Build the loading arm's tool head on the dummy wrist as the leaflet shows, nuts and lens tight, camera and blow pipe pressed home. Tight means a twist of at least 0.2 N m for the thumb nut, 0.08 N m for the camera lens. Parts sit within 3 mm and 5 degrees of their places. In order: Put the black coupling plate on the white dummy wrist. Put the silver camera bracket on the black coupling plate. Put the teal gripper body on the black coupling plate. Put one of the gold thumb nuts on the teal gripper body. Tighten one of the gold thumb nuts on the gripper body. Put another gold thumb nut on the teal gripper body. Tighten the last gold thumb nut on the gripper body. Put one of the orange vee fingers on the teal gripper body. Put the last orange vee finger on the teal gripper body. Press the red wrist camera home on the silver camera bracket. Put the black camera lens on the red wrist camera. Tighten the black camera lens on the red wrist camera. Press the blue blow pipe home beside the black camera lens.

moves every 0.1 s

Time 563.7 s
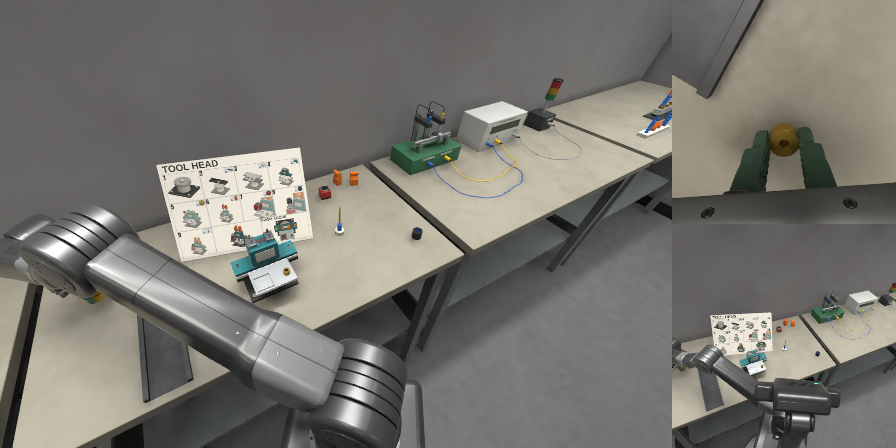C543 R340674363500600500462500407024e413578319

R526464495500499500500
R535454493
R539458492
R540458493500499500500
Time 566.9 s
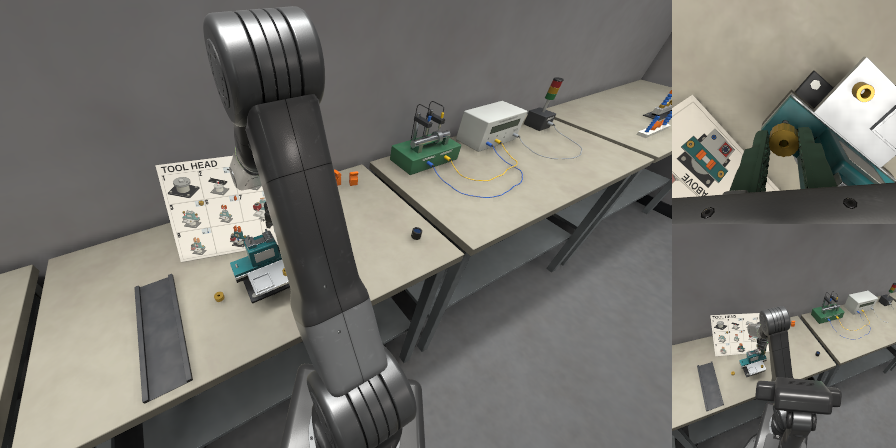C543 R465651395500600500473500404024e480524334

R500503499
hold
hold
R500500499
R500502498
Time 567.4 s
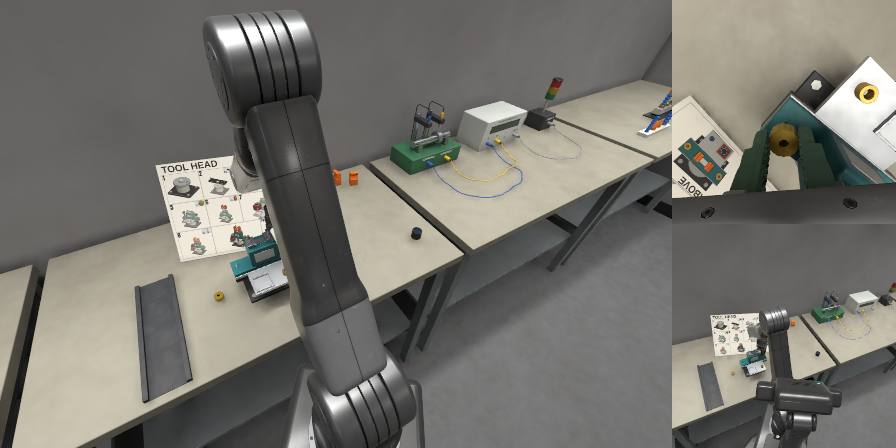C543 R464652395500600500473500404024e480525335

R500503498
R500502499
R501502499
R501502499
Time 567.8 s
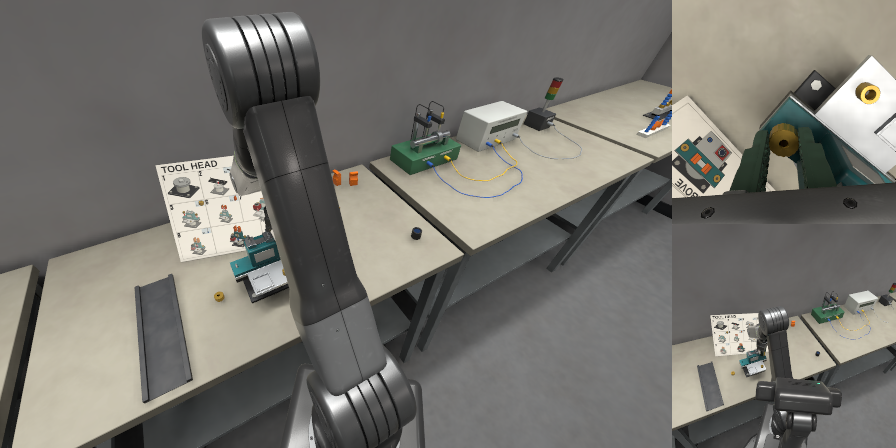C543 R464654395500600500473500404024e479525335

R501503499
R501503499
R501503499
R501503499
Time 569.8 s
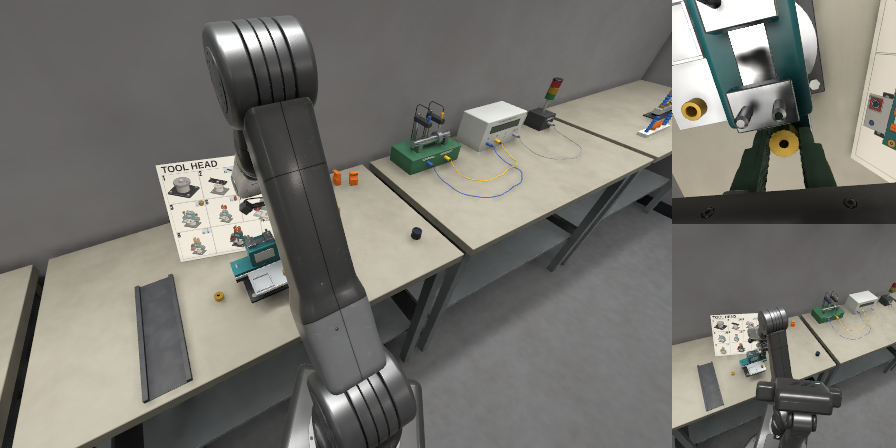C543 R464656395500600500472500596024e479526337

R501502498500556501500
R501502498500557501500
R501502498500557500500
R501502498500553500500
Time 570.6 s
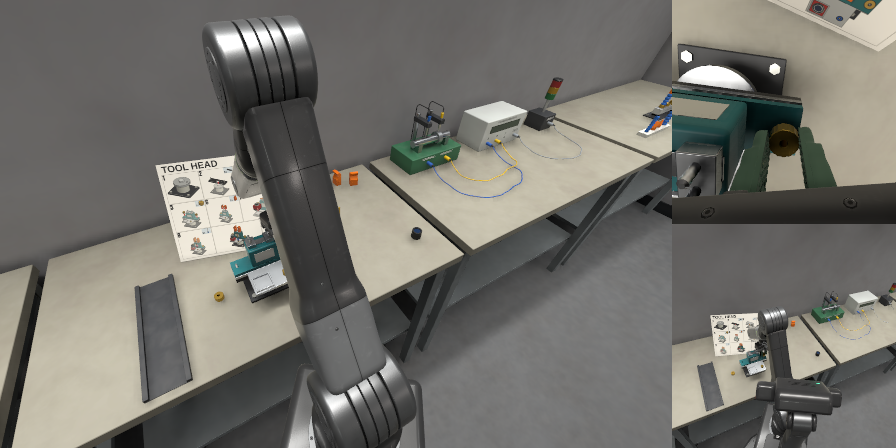C543 R464656395500600500574500567024e479526337

R501501498500500500510
R501500498500496500508
R501500498500477500500
R501500498500456500500
R501499498500446500500
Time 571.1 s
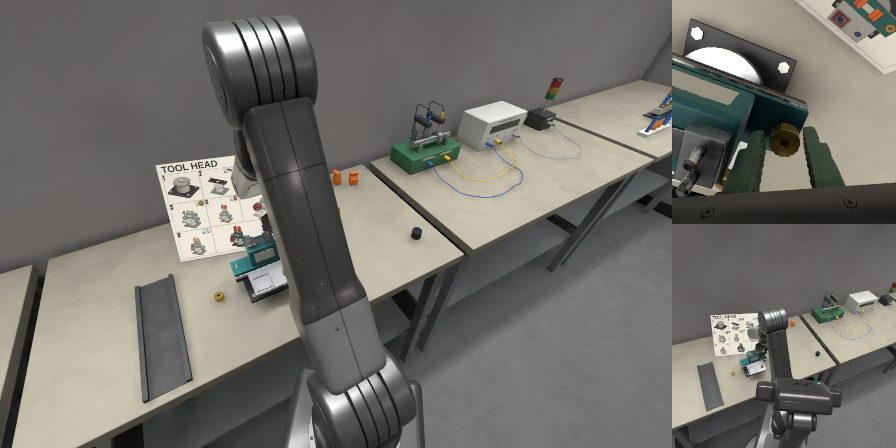C543 R464656395500600500548500587032e479526337

R501499499500444500500
R501499499500444500500
R501499499500444500500
R501499500500444500500
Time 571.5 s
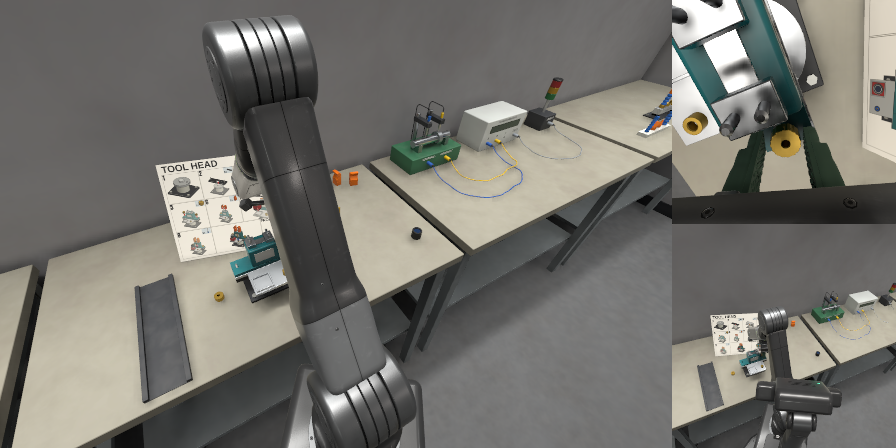C543 R464656395500600500468500595032e479526337

R501499500500444500500
R501500499500443500500
R501500499500443500500
R501499500500444500500
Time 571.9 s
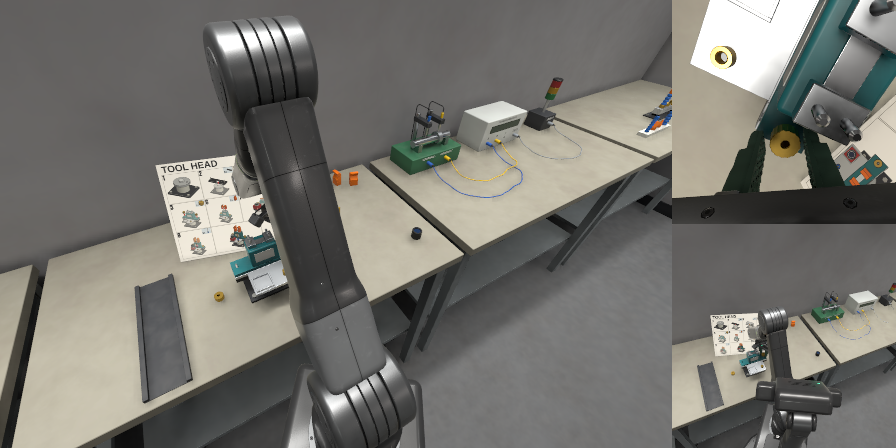C543 R465656395500600500408500540032e479526337

R500499500500444500500
R500499499501444500500
R500499499501444500500
R501499499500444500500
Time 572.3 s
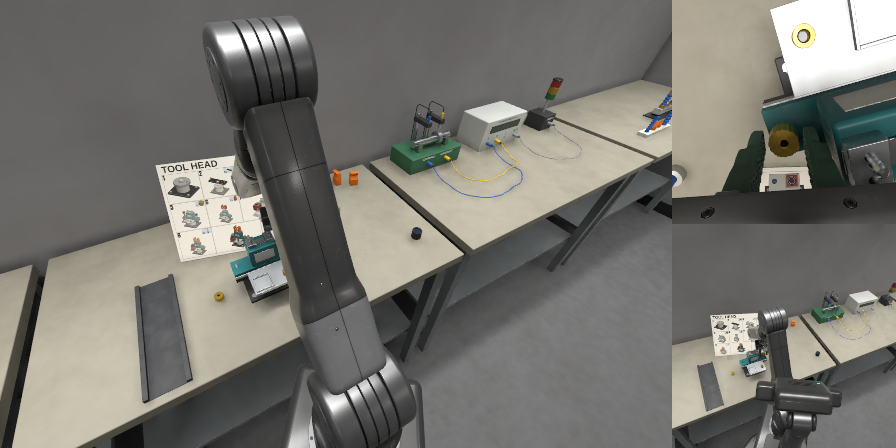C543 R464656395500600500409500460032e479526337

R501500499500444500500
R501500499500444500500
R500499499500444500500
R500499499500443500500
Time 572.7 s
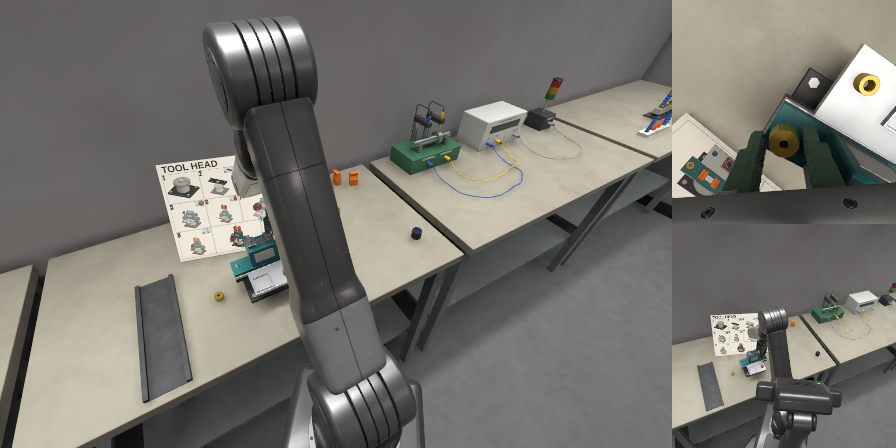C543 R464656395500600499468499405032e479526337

R500499499501443500500
R501499498501444500500
R501499498500444500500
R501499499500444500500
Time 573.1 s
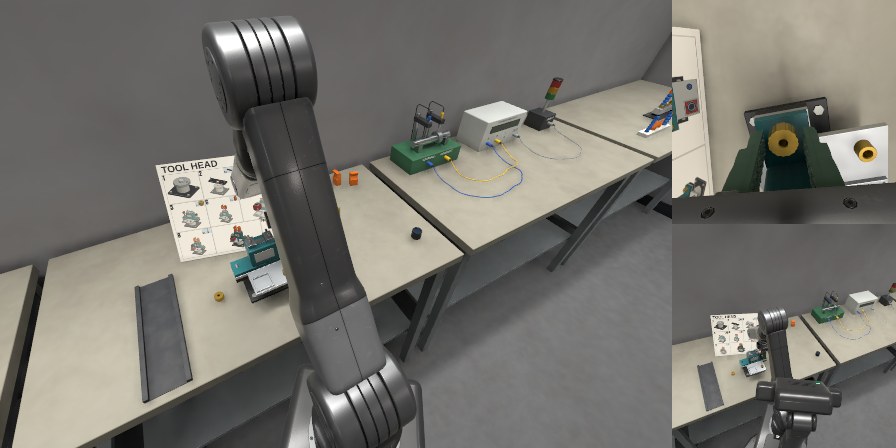C543 R464656395500600500549500413032e479526337

R501500499501444500500
R501500499501444500500
R501499498500444500500
R501499499500444500500
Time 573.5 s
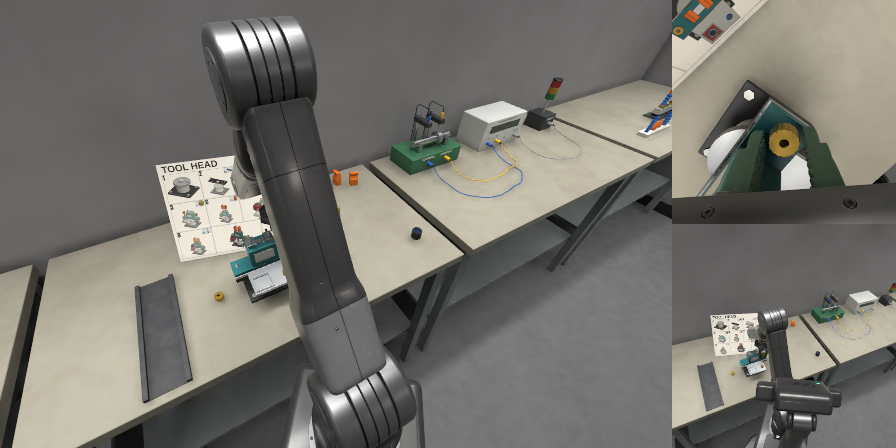C543 R464656395500600500597500477032e479526337

R501499499500447500500
R501499499500467500500
R501499499500488500500
hold
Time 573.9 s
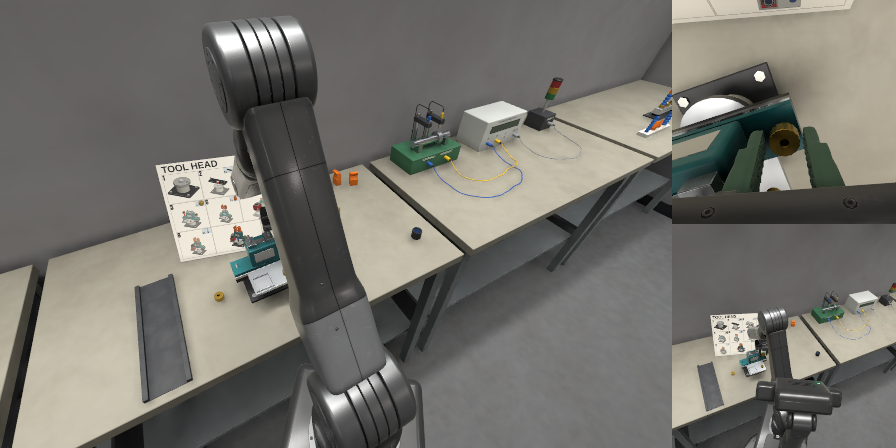C543 R464656395500600500596500527032e479526337

R501499499500500500468
hold
hold
hold
hold
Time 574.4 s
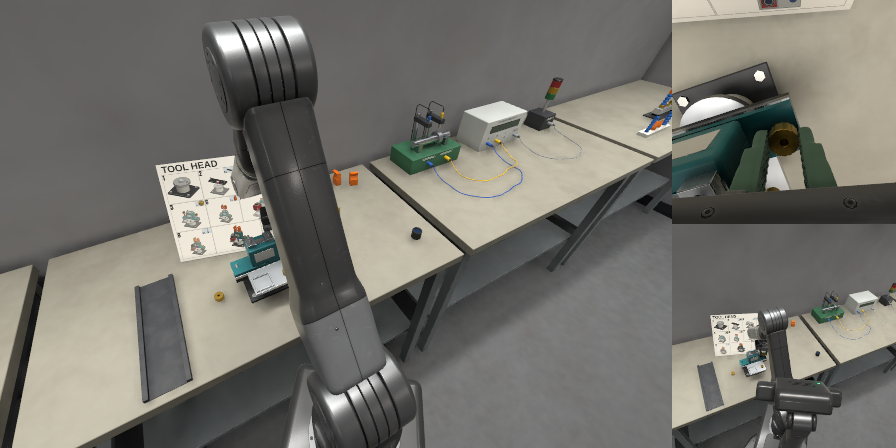C543 R464656395500600500596500527025e479526337

hold
R500500499500504500500
R500500499500523500500
R500500499501544500500
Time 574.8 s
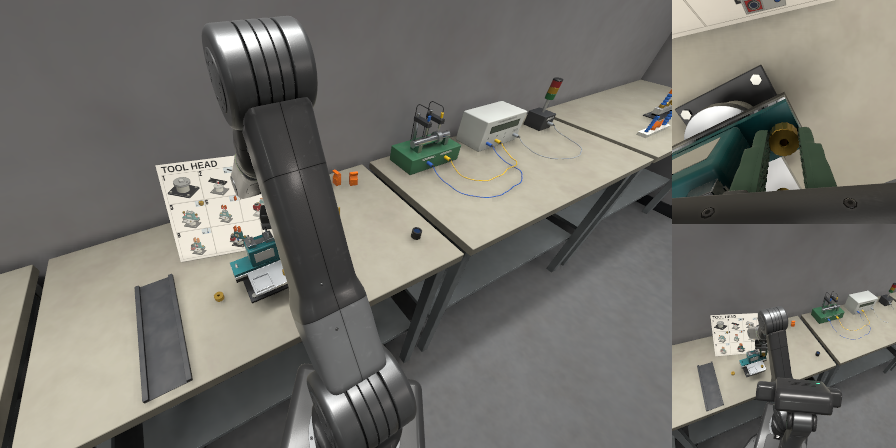C543 R464656395500600500600500505024e478526337

R500500499500554500500
R500500499500556500500
R500500499500556500500
R501500499500556500500
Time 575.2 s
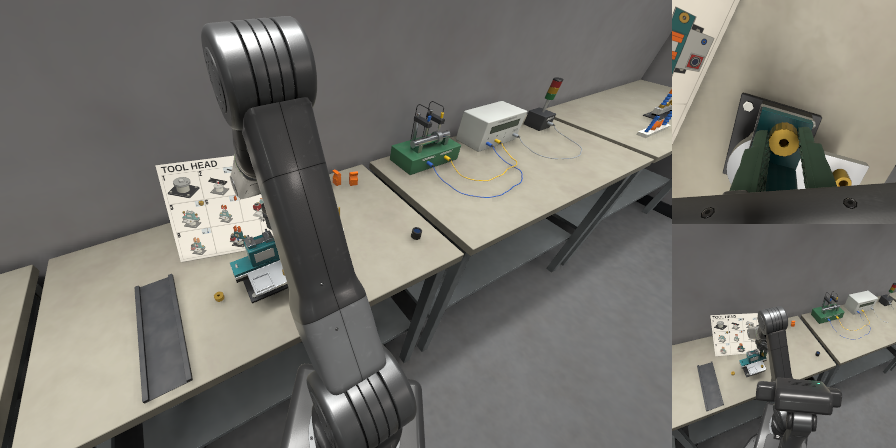C543 R464656395500600500571500430024e478526337

R501500499500556500500
R501500499500557500500
R501500499500557500500
R501500499500556500500
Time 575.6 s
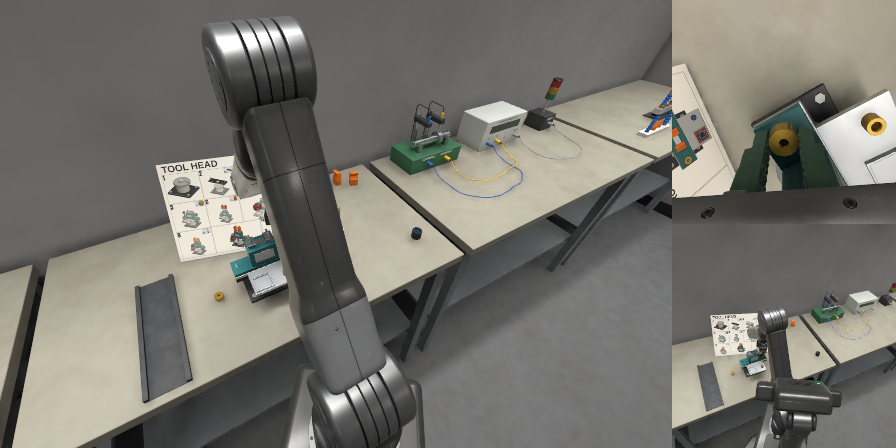C543 R464656395500600500496500400024e478526337

R501500499500556500500
R501500499500556500500
R502500499500556500500
R502500499500556500500
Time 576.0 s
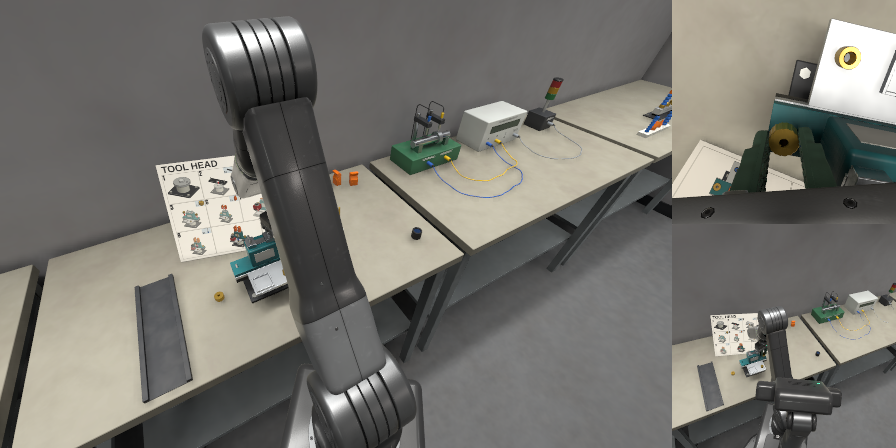C543 R464656395500600500424500435024e479526337

R502500498500557500500
R502500498500557500500
R501500498500556500500
R501500498500556500500
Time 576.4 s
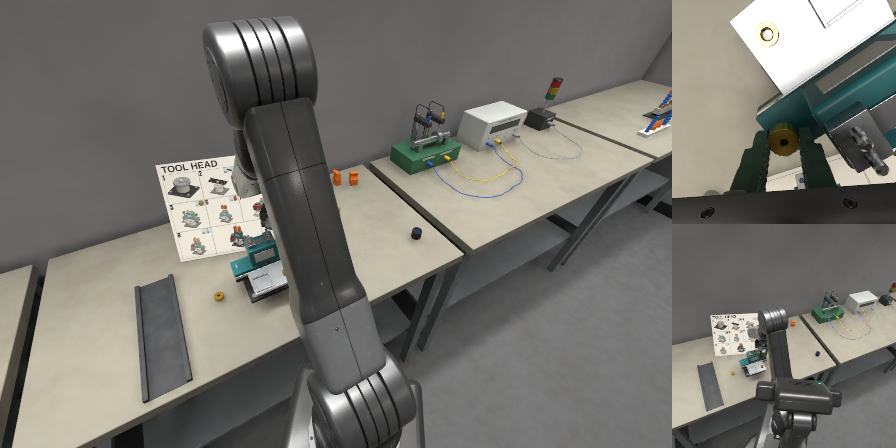C543 R464656395500600500401500513024e479526337

R501500498500556500500
R501500498500556500500
R501500498500556500500
R501500498500557500500
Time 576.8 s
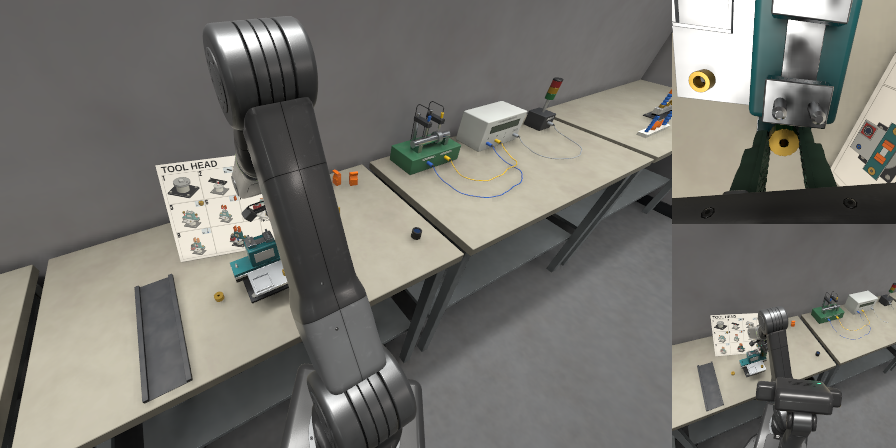C543 R465656395500600500443500582024e479526337

R501500498500557500500
R500500498500556500500
R500500498500556500500
R500500498500556500500
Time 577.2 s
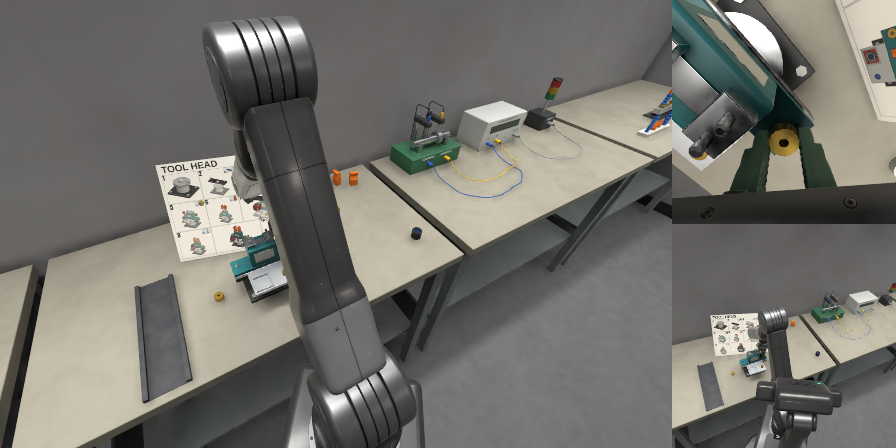C543 R465656395500600500522500597024e479526337

R500500498500556500500
R500500498500553500500
R500500499500534500500
hold
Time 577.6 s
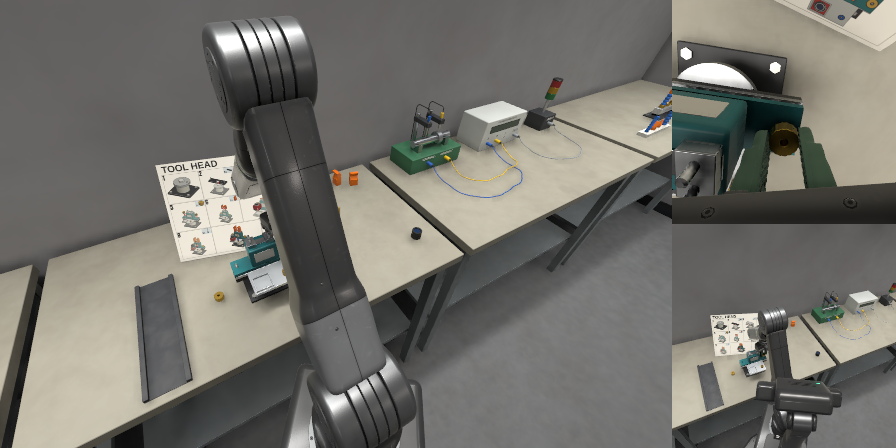C543 R465656395500600500574500567024e478526337

R500500499
hold
R500500499500500500510
R500500499500500500508
hold
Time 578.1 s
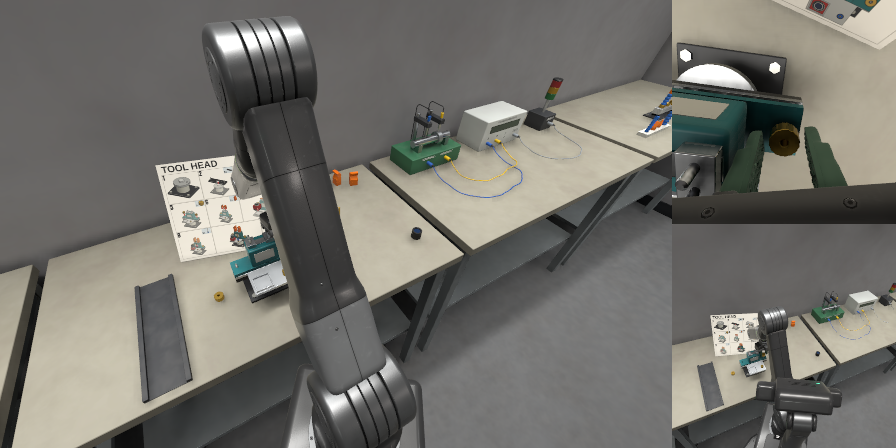C543 R464656395500600500574500567034e478526337

hold
R501499499500496501500
R501499499500477501500
R501499499501456500500
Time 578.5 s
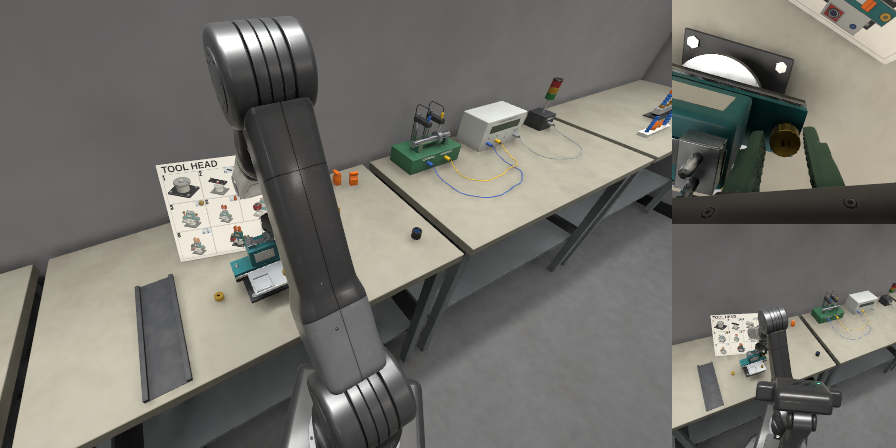C543 R464656395499600500557500582032e479526337

R501499499501446500500
R501499499500444500500
R501499500500444500500
R501499500500444500500
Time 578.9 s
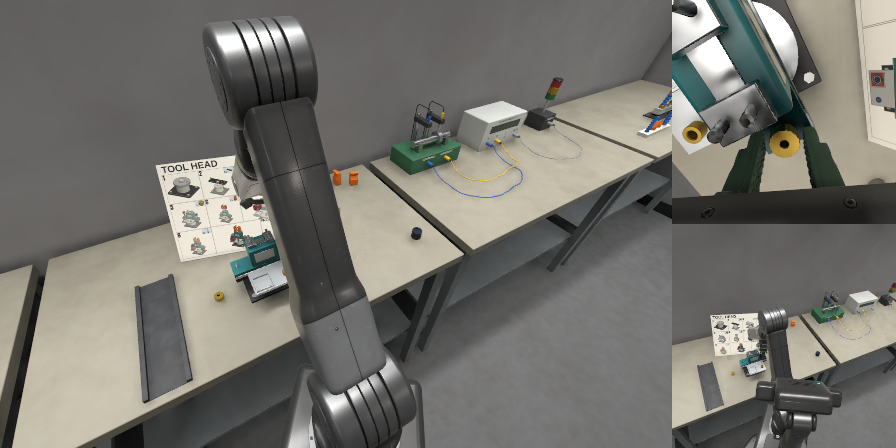C543 R464656395500600500479500598032e479526337

R501499499500443500500
R501499499500443500500
R501499499500444500500
R501499500500444500500
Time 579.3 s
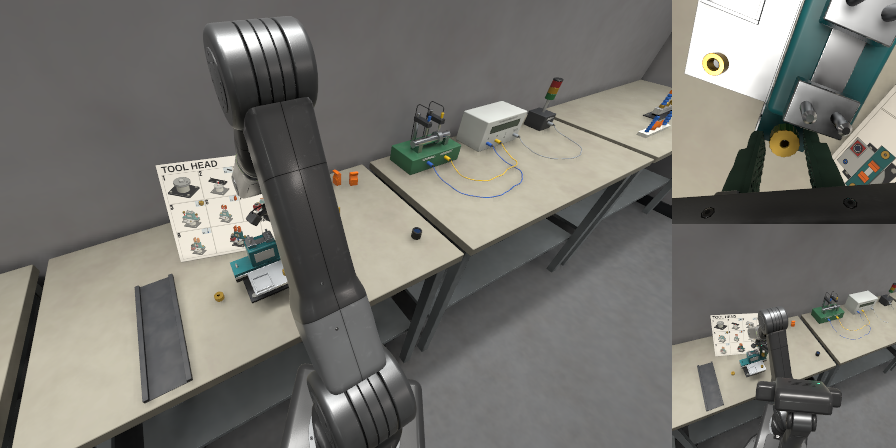C543 R465656395500600499413500550032e479526337

R501500500501444500500
R500500499501444500500
R500499499500444500500
R501499499500444500500
